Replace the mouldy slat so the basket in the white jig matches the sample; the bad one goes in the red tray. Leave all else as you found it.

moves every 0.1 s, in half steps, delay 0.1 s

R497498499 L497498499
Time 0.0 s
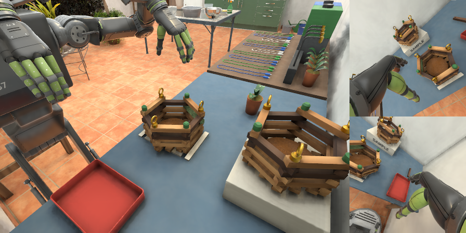C539 R430552344500600501578501438096t515488623i521606624m504606625r487607622l472604602e393507284 L498558403501600500422500562096t515512623i521394624m504394625r487393622l472396602e461550479

B500503501
B499510502
B499520504
B498530507
B497539509
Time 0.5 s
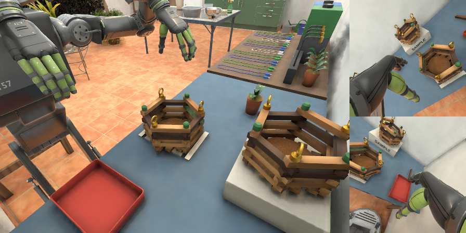C539 R434552350500600501579501439096t515488623i521606624m504606625r487607622l472604602e399507291 L502558410501600501421500561096t515512623i521394624m504394625r487393622l472396602e464550487

B496546510
B496550510
R496498502 B496552511
B496552511
B497550511
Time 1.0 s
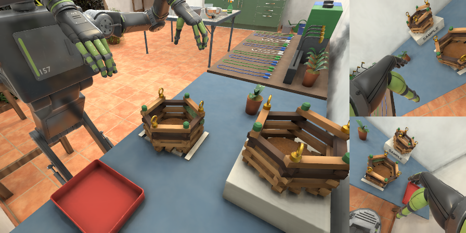C539 R451552377500600501582501442096t515488623i521606624m504606625r487607622l472604602e417507316 L517558440500600500418500558096t515512623i521394624m504394625r487393622l472396602e475550514

B497546510
B497541509
B497534507
B498524506
B499514503
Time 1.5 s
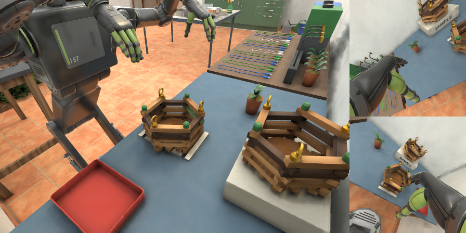C539 R463552398500600501583501445096t515488623i521606624m504606625r487607622l472604602e431508334 L526558462500600500417500555096t515512623i521394624m504394625r487393622l472396602e482549535

hold
hold
L497496497
hold
hold
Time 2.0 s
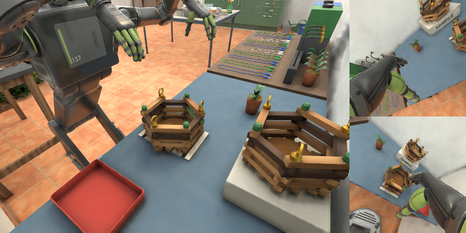C539 R463552397500600501583501445096t515488623i521606624m504606625r487607622l472604602e431508335 L526558462501600501417500555096t515512623i521394624m504394625r487393622l472396602e483550536

hold
hold
hold
hold
R497506499e503506503 L497504499e500512500
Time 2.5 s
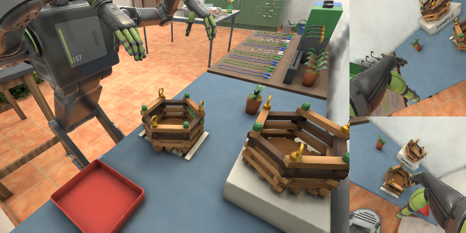C539 R463552398500600501583501445096t515488623i521606624m504606625r487607622l472604602e432507335 L526558463500600500417500555096t515512623i521394624m504394625r487393622l472396602e483550536

R498518501e503520503 L498518501e500526500
R496530502e502532504 L498530501e500536500
R496530502e501532502 L497530499e500534500
R497518499e501520502 L496516500e500520500
hold
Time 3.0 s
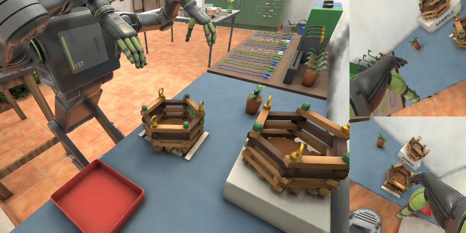C539 R463559398500600501583501445096t515488623i521606624m504606625r487607622l472604602e432514336 L527565463500600500417500555096t515512623i521394624m504394625r487393622l472396602e483557536

hold
hold
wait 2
Lr500502500
R496498500 Li501500500m501500500r500520501l501508504
Li502500500m502500500r501551487l503537506
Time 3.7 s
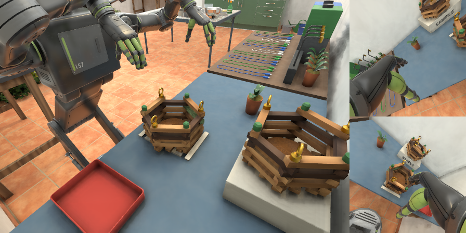C539 R463559398500600501583501445096t515488623i521606624m504606625r487607622l472604602e432514336 L526565463500600500417500555096t515512623i521394624m504394625r487395622l472396602e483557536

Li502500500r502561457l507561486
Lr502540448l506552460
Lr502513464l504525456
Lr501501488l500503475
Lr500500498l500500492
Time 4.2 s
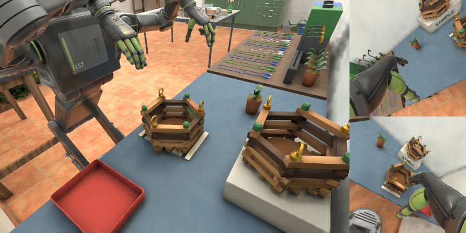C539 R463559398500600501583501445096t515488623i521606624m504606625r487607622l472604602e432514336 L526565463500600500417500555096t515512623i523394624m506394625r490460570l479462567e483557536

Lr500500496l500499495
Rr500499500 Lr500500498l501500498
Ri501500500m501500500r500480501l501492504 Lr500500498l501500498
Ri502500500m502500500r501448487l503463506 Lr500500499l500500499
Ri502500500r502438457l507439486
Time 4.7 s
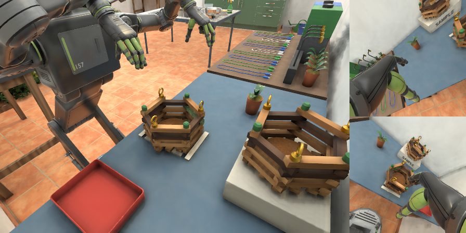C539 R463559398500600501583501445096t515488623i522605624m505606625r487592623l472598605e432514336 L526565463500600500417500555096t515512623i523394624m506394625r490460567l479461561e483557536

Rr502460448l506448460
Rr502488462l504475456
Rr501499488l500497472
Rr500500498l500500492
Rr500500498l501500498
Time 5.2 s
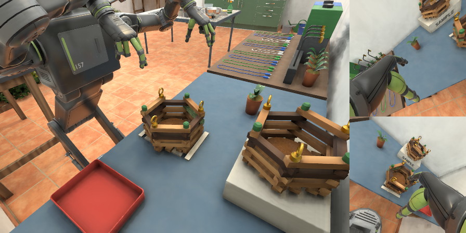C539 R463559398500600501583501445096t515488623i523606624m506606625r490540569l478539562e432514336 L526565463500600500417500555096t515512623i523394624m506394625r490460566l478461560e483557536

Rr500500498l501500498 Le503508497
Rr500500498l500500498 Le509518490
Rl500500499 Le512524487
Rl500501499 Le513526484
Le514528481
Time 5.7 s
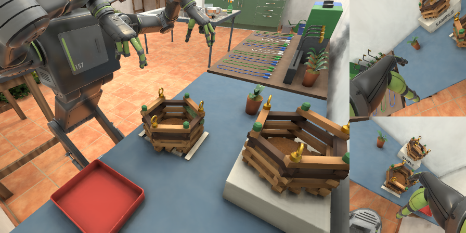C539 R463559398500600501583501445096t515488623i523606624m506606625r490540567l479538560e432514336 L526565463500600500417500555096t515512623i523394624m506394625r490460566l478461560e485561533

Le515532479
R497500499t500503501i500496501m500497500r500500499 Lt500497501i500504501m500504500e516532476
R503506490t500512501i500485501m500488500e491496495 L497498488t500488501i500515501m500512500e511508485
R511516478m500488500e481490486 L498500473501500502500m500512500e508476499
R514520471t500512500i501489500m500488500e475486482 L496502463503500503500t500488500i501511500m500512500e507450506
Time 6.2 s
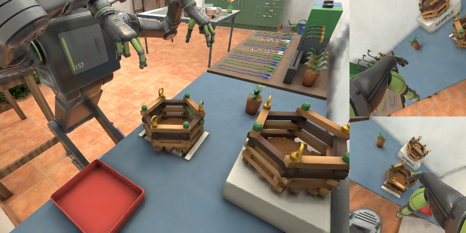C539 R464560397500600501583501445086t515496625i523594626m506598625r490540566l479539559e430513334 L527565461500600500417500555085t515504625i523406626m506402625r490460566l478461560e489564530

R515522468t500511500i501489500m500488500e475488482 L494504457502500506500t500489500i501511500m500512500e517464493
R517524467t500513500i500488500m500488500e482502482 L495502457502500504500t500487500i500512500m500512500e535504464
R519526466t500513500i500489500m500488500 L498502451502500504500t500487500i500511500m500512500e550528441
R529536454500498500500t500511500i500489500m501488500 L496508426505500507500t500489500i500511500m500512500
R539548437t500510500i500495500m501493500 L494512399506500509500t500490500i500505500m501505500
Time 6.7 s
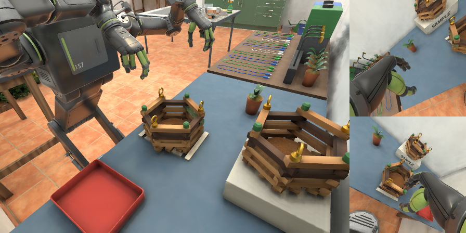C539 R470568388500600501584501445049t515514624i524577626m506579625r490540566l479539559e424516327 L526567449495600503417494555049t515486624i524423626m506421625r490460566l478461560e500564517

R539552432t500502500i500496500m500495500 L492510385506500509500t500498500i500504500m501505500
R534548439t500503500m500497500 L491512383508500510500t500497500m500503500
R521538461499500498500i500497499 L491512387508500510500i500503499e536496386
R508530484t501513497i499493498m500494498r500501498l500500498 L491512392506498510500t501486497i499508498m500506498r500499498l500499498e524488400
R501516497t500503500i500498500m500498500r500501500l500499500 L491512392504498509500t500496499i500502499m500502499r500499500l501500500e515488399
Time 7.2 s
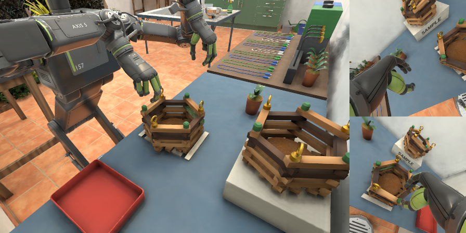C539 R479581373500600501584501446034t515522624i524570625m507571625r490540566l479539559e421526319 L524571417485598511418482554034t515478624i524430625m506428625r490460566l478461560e513565483

Rt500498501i500502501m500501501r500500501l500500501 L492512389506500509500t500502501i500497501m500499501
Rt499495501m500503501 L493512386506500509500m500497501r500500501l500500501
L493514386505500511500
Ri500501500 L493514391505500511500t500501500e491468413
L493514402505500507500e492446432
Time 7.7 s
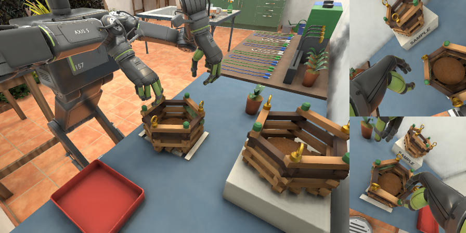C539 R480582373500600500584500446033t515523624i524571626m506571625r490540566l479539560e421527319 L522575387475595517420470552034t515478625i524429626m506428625r490459566l478461560e513560454

R496498502 L495516433502500504500e494458457
L497518465499500503500e497476482
L499514487
hold
hold
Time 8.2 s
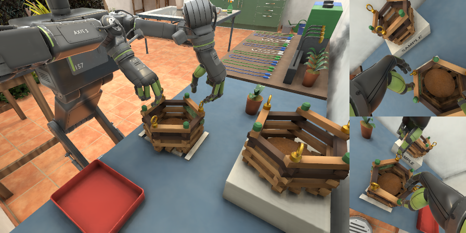C539 R479582373500600500584500446034t515523624i524571626m506572625r490540566l479539560e421527319 L521579373472594519421466551034t515478625i524429626m506428625r490459566l478461560e512553448

hold
hold
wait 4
R496496502 L496496502
hold
hold
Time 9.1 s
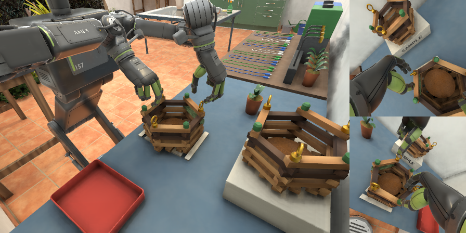C539 R479582373500600500584500446034t515523624i524571626m506572625r490540566l479539560e421527319 L521579374472594519421466552034t515478625i524429626m506428625r490459566l478461560e512553449

hold
R500508494 L500510496
R502516488 L500522489t500494500i500506500m500505500
R503518490 L501528491501498502500
R500514496 L498526496t500494500i500506500m500505500
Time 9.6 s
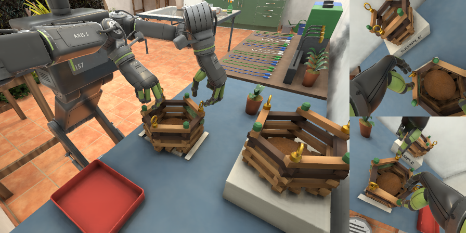C539 R480585371500600500584500446034t515523624i524571626m506572625r490540566l479539560e421529318 L522583372471594519421466551026t515474625i524433626m506432625r490459566l478461560e511555448

R498510501 L498516501t500495500i500506500m500505500
R496510502 Lt500495500i500506500m500505500
R496512502 Lt500496500i500506500m500505500
Rt501499501 Lt500495500i500506500m500505500
Lt500495500i500503500m500505500
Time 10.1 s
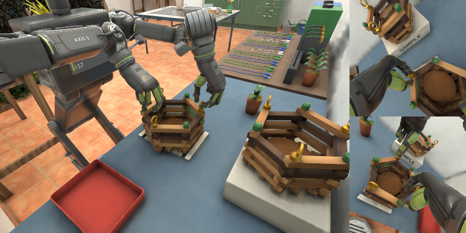C539 R480586371500600501584500446033t514523624i524571626m506572625r490540566l479539560e421530318 L522585372471594519421466551011t515467625i524441626m506439625r490459566l478461560e511557448

Lt500495500i500501499m500505500
Lt500495500m500499500
Rt502499501 Lt499495500m500499500
Lt500497500i500501500m500502500
Rt502498501 L498498501t500494497i499504499m500506498r500500499l501500499
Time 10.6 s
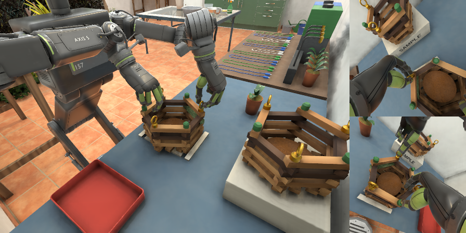C539 R480586371500600501584501446033t514523624i524571626m506572625r490540566l479539560e420530318 L522585372471594519421466551004t515460625i524441626m506440626r490459566l478461560e511557448

L498498501500498500500t501488494i498508497m499509496r500500497l501500497
L498498501500486500500t502480491i498512496m499513494
L499498503500472500500t503477490i498512496m499513494r500500497l500500497
R496512502t502498500 L499496503500456500500m499513494r500500497e500484496
Re503498503 L497496503500444500500i498509496r500500497l500500498e504466500
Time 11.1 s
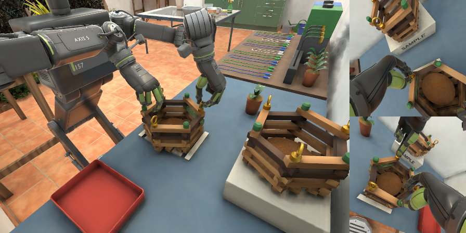C539 R480586371500600501584501446034t514523624i524571626m506572625r490540566l479539560e420530318 L522585372468594512412466534001t515459624i523444625m507442625r490460562l479461556e511555447

Rt503498500 L497496503500438500500r500500497l501499498e503454501
Re503502501 L498496505501436502500r500500497l501499498e500452496
Rt503498501 L500498504501438502500e497450493
L498498505501440502500i498510496r500499498l500500498e495452487
L498496505501450502500e494462490
